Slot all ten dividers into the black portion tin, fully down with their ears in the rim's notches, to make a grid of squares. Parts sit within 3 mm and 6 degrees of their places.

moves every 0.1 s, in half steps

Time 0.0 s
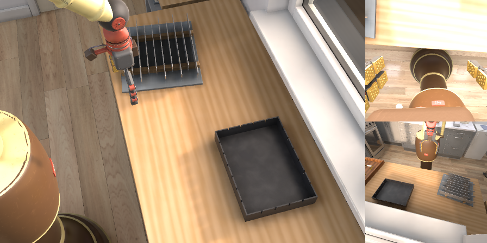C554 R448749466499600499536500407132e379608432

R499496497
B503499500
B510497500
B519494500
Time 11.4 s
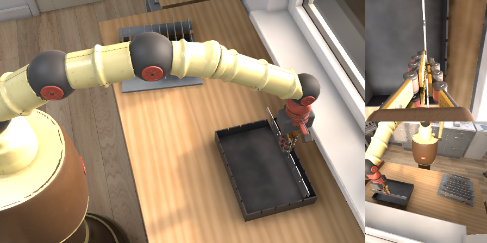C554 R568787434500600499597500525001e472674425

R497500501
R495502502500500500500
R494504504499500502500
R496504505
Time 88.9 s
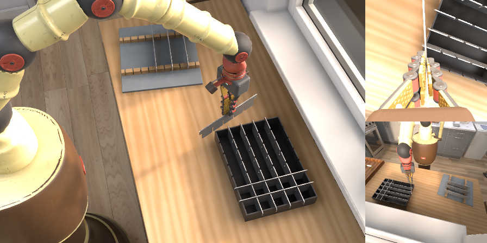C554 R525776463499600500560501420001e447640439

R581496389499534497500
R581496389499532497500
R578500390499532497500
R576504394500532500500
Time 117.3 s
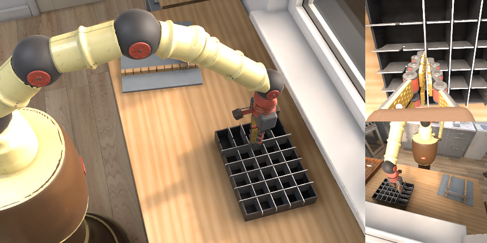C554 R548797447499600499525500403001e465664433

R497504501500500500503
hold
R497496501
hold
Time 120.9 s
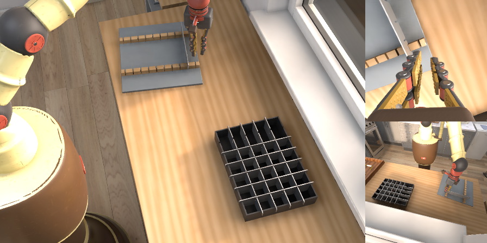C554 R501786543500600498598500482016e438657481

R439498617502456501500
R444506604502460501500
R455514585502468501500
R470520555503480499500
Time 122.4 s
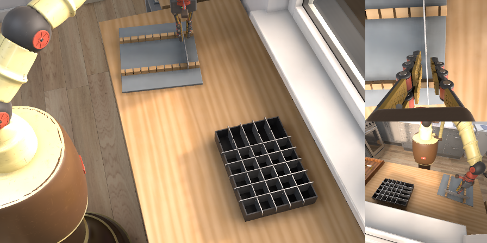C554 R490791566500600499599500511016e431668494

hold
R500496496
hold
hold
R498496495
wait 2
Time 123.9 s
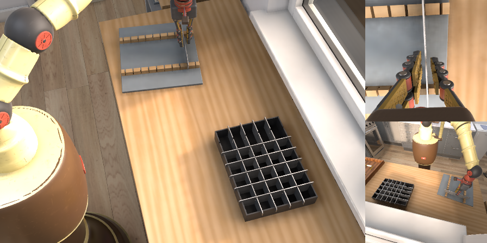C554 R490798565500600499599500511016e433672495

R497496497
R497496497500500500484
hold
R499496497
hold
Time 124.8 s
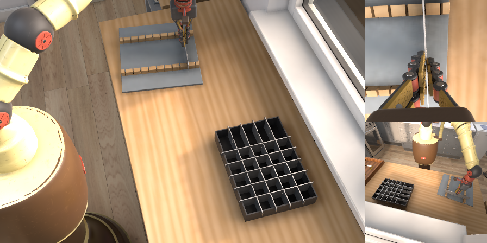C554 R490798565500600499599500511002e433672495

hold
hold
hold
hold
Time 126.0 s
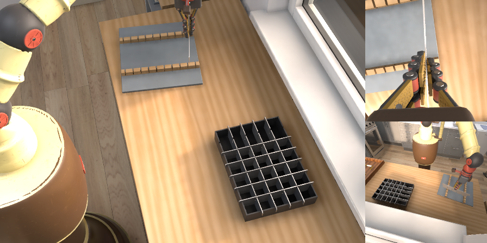C554 R495778556500600500600500498001e432655485

R564494371499548502500
R564496371498550499500
R563496370498548499500
R562494372498548499500
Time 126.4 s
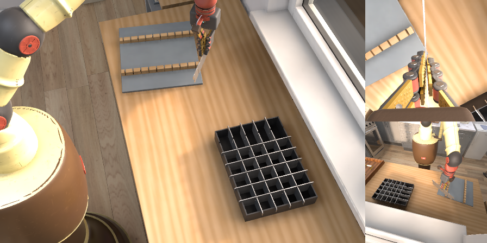C554 R510777527500600500592500462001e439650472

R563496370498548499500
R563496370498548499500
R563498370498548499500
R564496371500548500500
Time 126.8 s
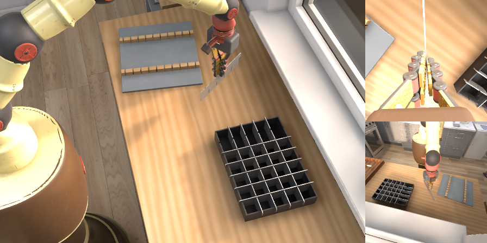C554 R522777502499600500574500433001e445648459

R564496371500548500500
R564496371498548499500
R564498371498548499500
R561502374498548499500
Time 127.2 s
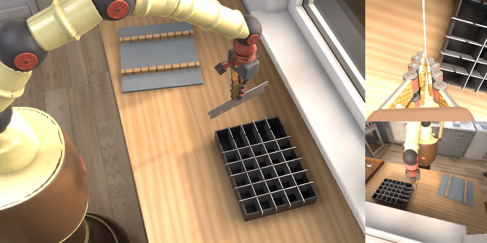C554 R536777476499600500548500412001e452649446

R552518390498542499500
R542532413498532499500
R522538449498518499500
R509532480499508497500
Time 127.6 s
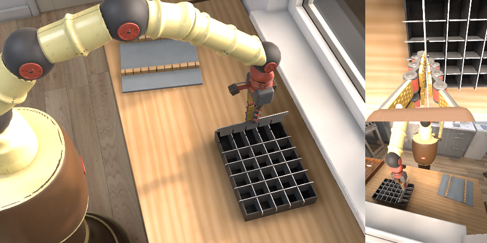C554 R545782458498600500527500404001e459655437

R498516499
R495502502
Re515508505
hold
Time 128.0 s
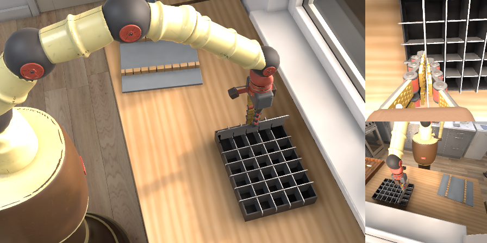C554 R545785457500600499525499403001e459656437

R498498499
hold
hold
hold
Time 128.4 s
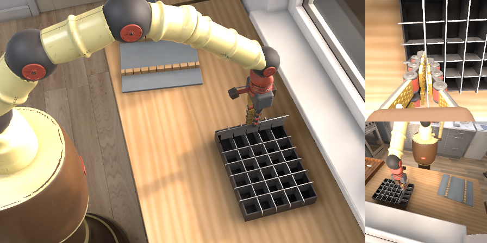C554 R545785457499600499525500403001e460656437

R495496502
hold
hold
hold
R499504497
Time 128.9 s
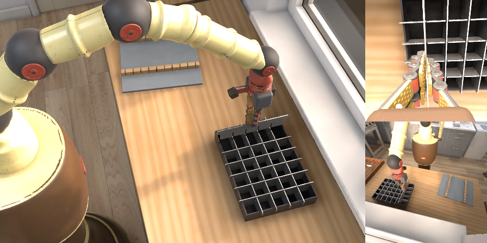C554 R545785458499600499525500403001e460655438

R499514497
R499528497
R500534500
R498532499
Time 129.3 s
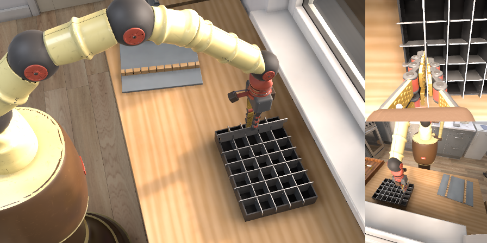C554 R545791458499600499525500403001e461659438

R498526499
R498518499
R498516499
R498514499
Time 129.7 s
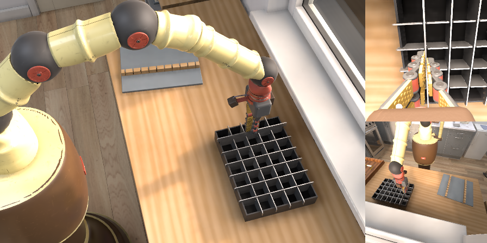C554 R545796458499600499525500403001e463662438

R496514498500500500514
R498506499500500500503
hold
hold
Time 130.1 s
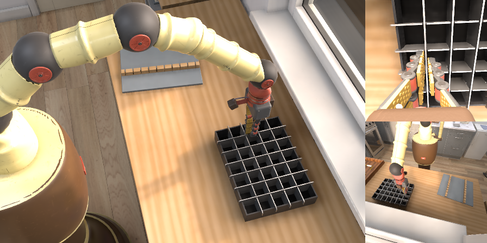C554 R545798458499600499525500403006e463664438

hold
hold
hold
hold
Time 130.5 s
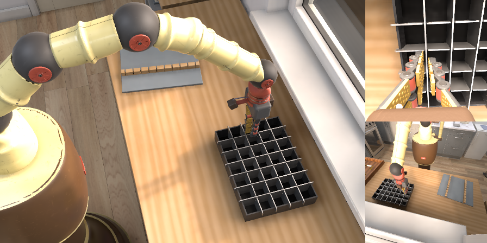C554 R545798458499600499525500403008e463664438

hold
hold
R496486498500500500507
R497478503
R494482513
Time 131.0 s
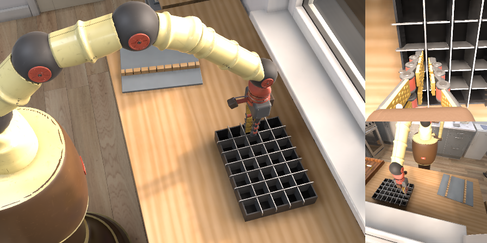C554 R545796458499600499525500403008e463662438

R490498522
R492512518
R497516507
R498510499
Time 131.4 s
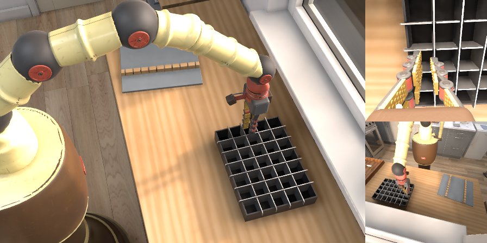C554 R544798461499600499525499403015e463664440

hold
hold
R497490497
R497476497500500500520
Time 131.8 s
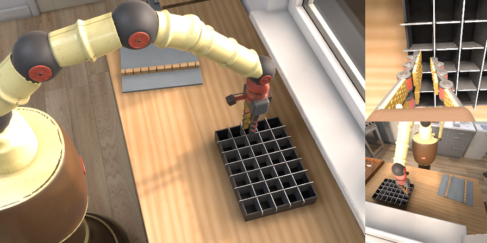C554 R544798461499600500525500403015e463664440

R499446497
R496418498500500500540
R496396498500500500540
R496390498500500500540
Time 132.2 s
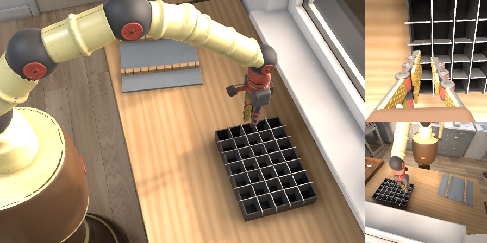C554 R544784461500600500525500403021e459655439

R498396499500500500540
R498408499499500502540
R498432499499500502540
R499456497499500502540
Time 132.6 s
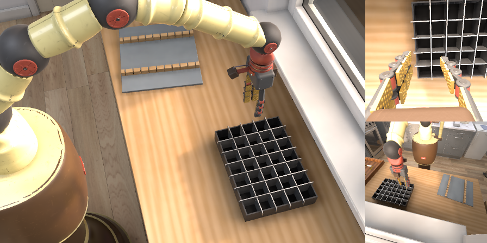C554 R544766461500600499525499403055e454646438

R497480497500500500540
R499490497500500500540
R496496498502500501540
R498496499500500500540
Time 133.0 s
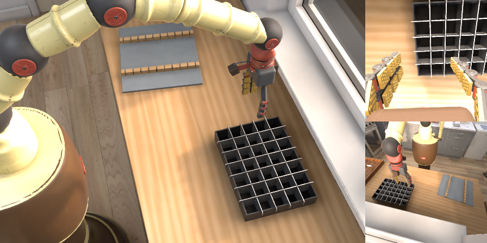C554 R544764461499600499525499403086e453645438

R498496499500500500540
R498496499500500500533
R496498498
hold
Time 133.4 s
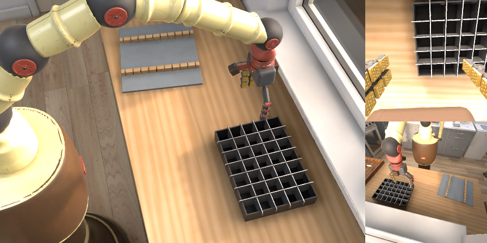C554 R544764461499600500525500403125e453645438

hold
hold
hold
hold
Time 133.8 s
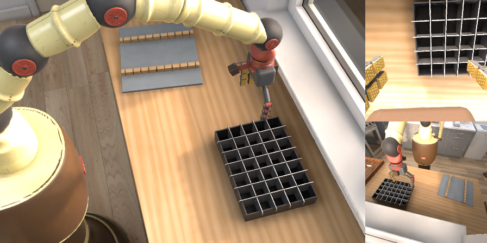C554 R544764461499600500525500403132e453645438

hold
hold
hold
hold
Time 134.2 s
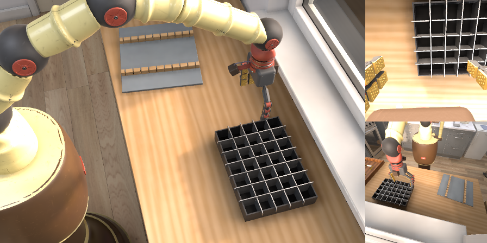C554 R544764461499600500525500403132e453645438

done
